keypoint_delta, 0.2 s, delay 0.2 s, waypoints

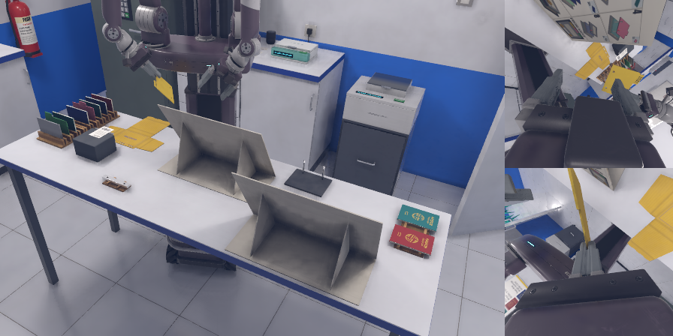R -354 611 1535, 62 77 15, -77 63 -9, 2. L -131 628 1449, -61 78 10, -78 -58 -26, 94. Base. Camera 915, 2 56 83, 100 -3 0

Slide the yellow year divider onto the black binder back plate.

R572511487521479482531477490 L456491510492480518484496502 B500499500
